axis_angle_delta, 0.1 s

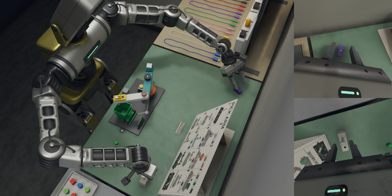R 494 -291 90, 0 0 -100, -100 -1 0, 40. L 692 322 64, 64 -30 -71, -43 -90 0, 45. Base. Camera 739 -546 1231, -31 43 -85, 88 48 -7

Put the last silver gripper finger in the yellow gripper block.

right position: 0.0 0.0 0.0; gripper: 0.0
